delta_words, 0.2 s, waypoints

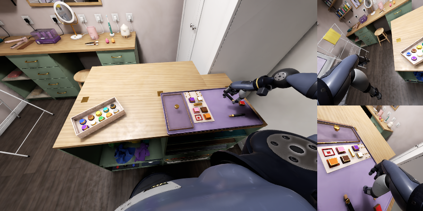R 395 447 404, 0 100 0, -61 0 80, 23, tips 15 20 124, 16 73 126, 6 44 74, -10 40 66, -22 39 60. L -514 223 73, 0 100 0, 60 0 -80, 96, tips 15 12 123, 21 -106 124, 4 -106 125, -13 -107 122, -28 -104 102. Camera 532, 0 78 62, 100 0 0

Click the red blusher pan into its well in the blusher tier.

R right 24 away 4 cw 9 open 1t500500500i500500500m500500500r500500500l500500500 L right 0
